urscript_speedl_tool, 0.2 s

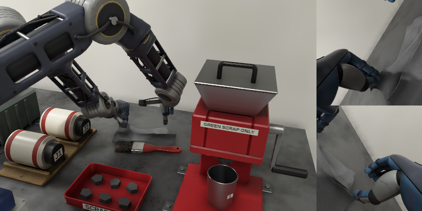R 29 491 888, 1 99 14, 1 -14 99, 40, tips 12 13 104, 18 65 105, 3 66 105, -11 66 102. L -120 531 932, 4 93 37, -41 35 -84, 0, tips 13 -30 105, 18 -42 105, 3 -42 105, -11 -38 102. Camera 580, 0 45 89, 100 -1 0

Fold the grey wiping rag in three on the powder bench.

speedl(in_tool([0.000, 0.000, 0.000, 0.00, 0.00, 0.00]), a=5) # right
rq_move(128) # right
set_thumb([0.000, 0.000, 0.000]) # right
set_index([0.000, 0.000, 0.000]) # right
set_middle([0.000, 0.000, 0.000]) # right
set_ring([0.000, 0.000, 0.000]) # right
speedl(in_tool([-0.009, -0.045, 0.073, -0.29, 0.09, -0.01]), a=5) # left
rq_move(255) # left
set_thumb([0.000, 0.000, 0.000]) # left
set_index([0.000, 0.000, 0.000]) # left
set_middle([0.000, 0.000, 0.000]) # left
set_ring([0.000, 0.000, 0.000]) # left
